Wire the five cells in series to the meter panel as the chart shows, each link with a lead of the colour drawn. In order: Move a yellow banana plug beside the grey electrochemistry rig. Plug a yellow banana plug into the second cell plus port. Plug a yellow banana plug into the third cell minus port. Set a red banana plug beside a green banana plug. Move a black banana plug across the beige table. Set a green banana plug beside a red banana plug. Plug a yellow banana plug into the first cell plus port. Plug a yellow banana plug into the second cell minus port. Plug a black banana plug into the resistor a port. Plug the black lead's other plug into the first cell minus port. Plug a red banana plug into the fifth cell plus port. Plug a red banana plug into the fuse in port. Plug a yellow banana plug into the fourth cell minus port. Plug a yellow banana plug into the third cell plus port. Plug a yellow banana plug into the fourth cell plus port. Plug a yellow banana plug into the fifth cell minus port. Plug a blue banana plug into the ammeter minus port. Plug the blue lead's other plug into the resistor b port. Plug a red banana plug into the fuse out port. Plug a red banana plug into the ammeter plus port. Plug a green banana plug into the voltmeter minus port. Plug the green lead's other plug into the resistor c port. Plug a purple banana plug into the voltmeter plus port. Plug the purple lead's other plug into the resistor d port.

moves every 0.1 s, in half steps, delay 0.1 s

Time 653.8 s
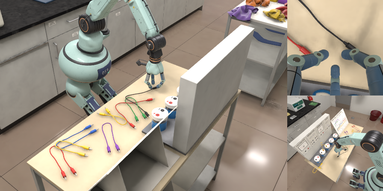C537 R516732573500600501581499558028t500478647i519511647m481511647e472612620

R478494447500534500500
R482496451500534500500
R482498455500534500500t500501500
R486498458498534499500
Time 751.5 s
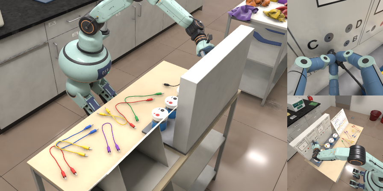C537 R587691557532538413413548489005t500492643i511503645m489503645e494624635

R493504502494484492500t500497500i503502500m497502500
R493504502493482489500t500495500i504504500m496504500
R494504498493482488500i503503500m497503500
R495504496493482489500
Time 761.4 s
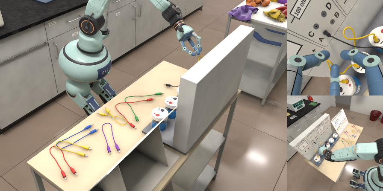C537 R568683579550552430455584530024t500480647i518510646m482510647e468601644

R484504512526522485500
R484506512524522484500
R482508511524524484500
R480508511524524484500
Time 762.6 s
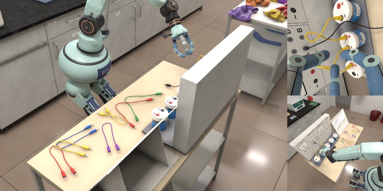C537 R557689586536570439515561578024t500480647i518510646m482510647e464598646

R488510505519526485500
R488510505519528485500
R488510505519526485500
R488512505521526486500
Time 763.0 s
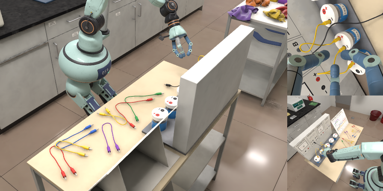C537 R554692587533575442538546580024t500480647i518510646m482510647e463598646

R486512504521528487500
R486510504519530487500
R488510505519528487500
R490510505519528487500
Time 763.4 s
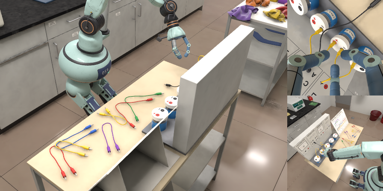C537 R551694588529579447559529576024t500480647i518510646m482510647e463598645

R491510503519528487500
R491512503519530487500
R490512505518530489500
R490512505518530489500
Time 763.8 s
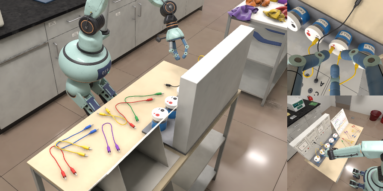C537 R549697589526584452576513563024t500480647i518510646m482510647e463598645

R486514504518530489500
R484516504517530491500
R486516504517530491500
R488518507517530493500
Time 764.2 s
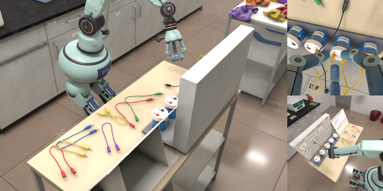C537 R546700591522588458589499545024t500480647i518510646m482510647e463599644

R488518507519530493500
R488518505518532495500
R486518504517532499500
R486520504516532501500
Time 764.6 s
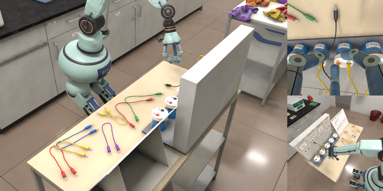C537 R543704592516592465597491522024t500480647i518510646m482510647e465600643

R489520503516532501500
R491520502516532503500
R491520502517534505500
R494518500517532507500
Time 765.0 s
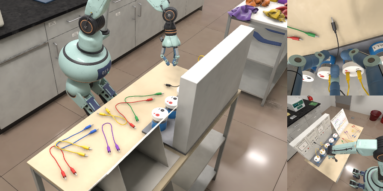C537 R540709593507596473600492496024t500480647i518510646m482510647e469602640

R494520500516530509500
R492520500516532509500
R492520498518532510500
R494520498517530512500
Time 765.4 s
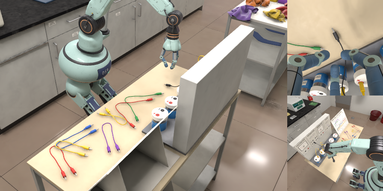C537 R538713593495599486596500472024t500480647i518510646m482510647e475607636

R497520497517530513500
R497520497517528513500
R497520497519528514500
R499518498519528514500
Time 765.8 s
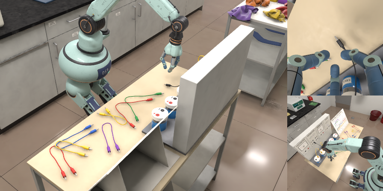C537 R537717593484599501587515453024t500480647i518510646m482510647e481613630

R499516498521528515500
R497514497521526515500
R497514497520526517500
R497524495518522516500
